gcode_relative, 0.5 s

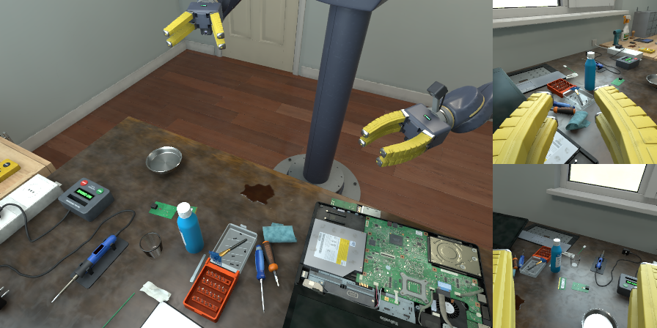R 627 -144 344, 85 50 -15, 51 -86 0, 110. L 598 353 233, 87 -47 -12, -46 -88 9, 41. Camera 1119 451 665, -53 -46 -72, -64 77 -3

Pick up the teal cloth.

T1 G91 G1 X0.0 Y0.1 Z0.0
T2 G91 G1 X29.3 Y-32.9 Z-26.2 A-1.3 B8.0 C9.2 S39.7
